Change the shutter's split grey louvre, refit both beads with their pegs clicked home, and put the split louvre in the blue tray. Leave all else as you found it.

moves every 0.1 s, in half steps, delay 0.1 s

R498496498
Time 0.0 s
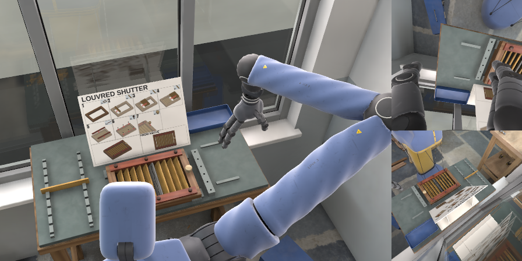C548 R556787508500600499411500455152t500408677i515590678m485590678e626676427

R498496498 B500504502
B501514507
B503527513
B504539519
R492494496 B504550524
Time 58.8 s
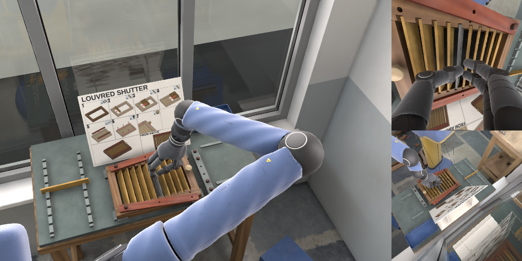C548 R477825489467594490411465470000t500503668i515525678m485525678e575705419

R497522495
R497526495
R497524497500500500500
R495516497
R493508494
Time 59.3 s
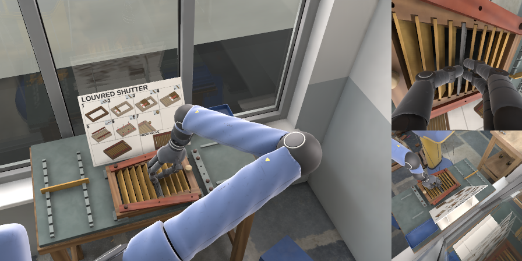C548 R476831488467594489411465471000t500503668i515525678m485525678e575708422

R495500495500500500500
R497498497
Rt500498501
Rt500497503
Rt500495504
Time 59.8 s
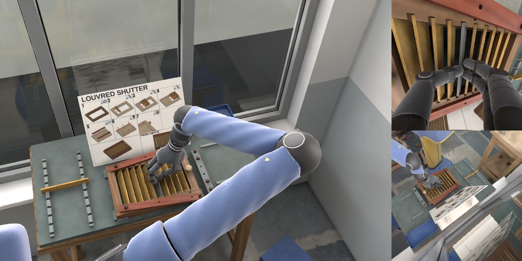C548 R476832488467594489411465471000t500502669i515525678m485525678e575708422

Rt500495504
Rt500497502i500492500m500492500
Rt500510492
Rt500512491i500491500m500492500
Ri500491499m500491499
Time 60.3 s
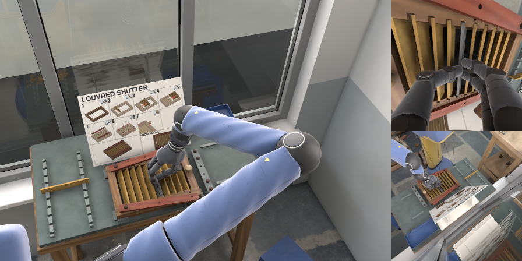C548 R476832488467594489411465471000t500503668i515520679m485520679e575708422

Ri500490498
Ri500489498m500490498
hold
Ri500491497
hold
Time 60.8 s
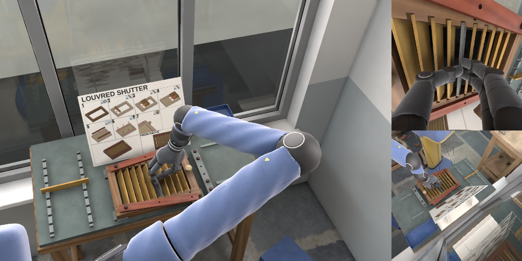C548 R476832488467594489411465471000t500502668i515518680m485519680e575708422

hold
R504492499
R510482500
R516472502
R520466503
R521462505
R521456505
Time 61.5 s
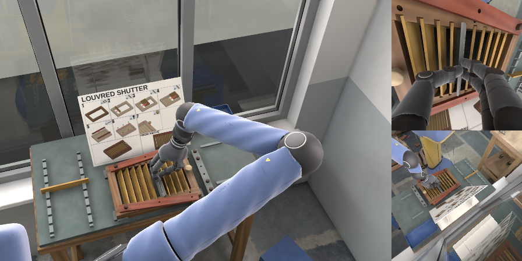C548 R479826489467594489411465471000t500502669i515518680m485519680e575704418

R525440506
R529428507500498500500
R532438512500490500500
R535462519500480498500
R541484526500470498500
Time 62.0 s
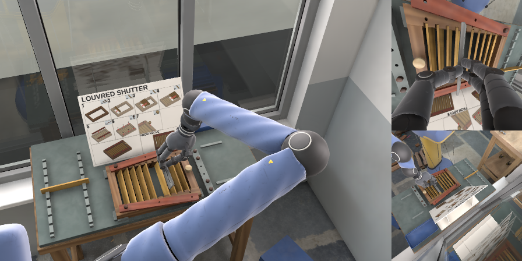C548 R487812492467594488413465466000t500502669i515518680m485519680e574695414

R544494531502464499500
R548498532503462497500
R548496530505462497500
R548496530505462497500e456466537
R548496530505462497500
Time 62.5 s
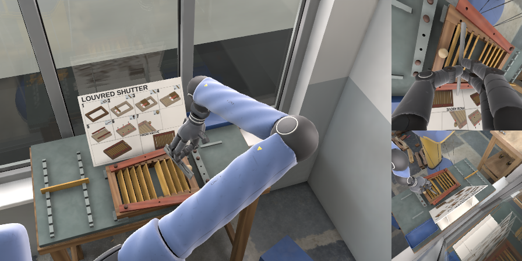C548 R500811501473594480428467439000t500502669i515518680m485519680e565687421

R548496532503462497500
R548496532503462497500
R548496532505462497500
R548496530505462497500
R548494530505462497500
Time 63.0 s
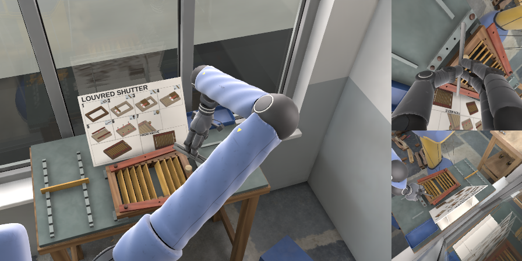C548 R513811510483595475454470417000t500503669i515518680m485519680e551678431

R548496530505462497500
R548496530505462497500
R548496530503464497500
R544496531505464497500
R540496530505462497500
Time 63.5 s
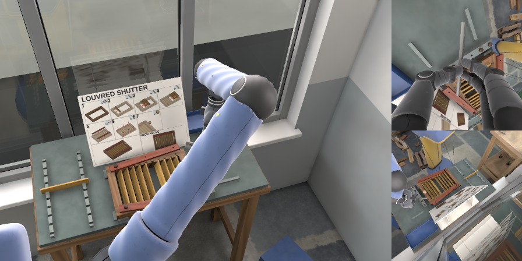C548 R526811519493596473485473405000t500503669i515518680m485519680e538672440

R536496531505462497500
R531496534505464497500
R525498541504466499500
R521498548502470499500
R509500566502480499500
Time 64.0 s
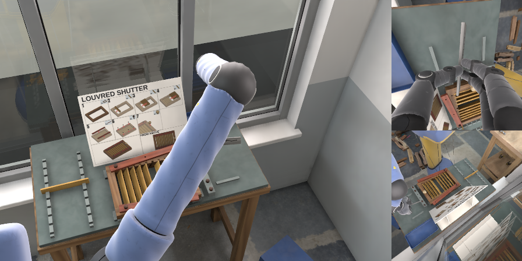C548 R535811530503597475517475405000t500503668i515518680m485519680e524671449

R499500582502488499500e453548569
R486502591502492499500
R476502591502494499500
R468502589502496499500
R465500588504494501500
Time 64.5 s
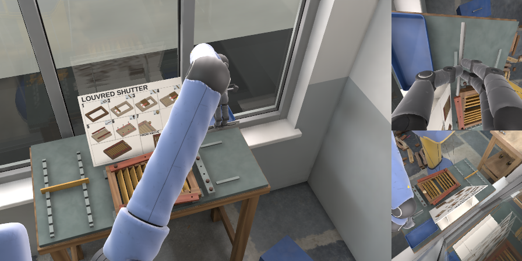C548 R533812553506597476526475407000t500503668i515518680m485519680e508682466

R467502589504494501500
R469510589504494499500e423574566
R470522581502494499500e429576557
R479532553e459566542
R491534522e492552525
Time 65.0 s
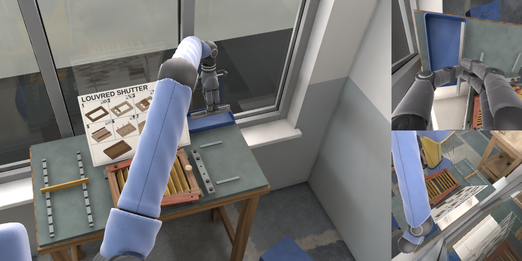C548 R525817576508597476531475408000t500502669i515518680m485519680e489697480

R498518501
R499502496
hold
hold
R499514498502500500500
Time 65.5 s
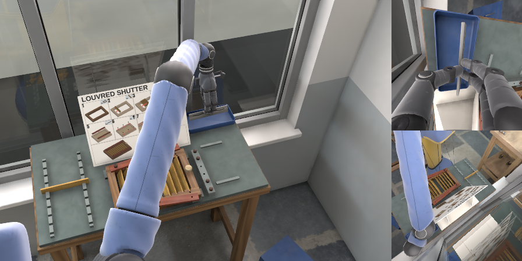C548 R524821578508597478531476408000t500503669i515518680m485519680e490698481

R500532498
R501538496
R499532498502502500500
R499522498
R499512496
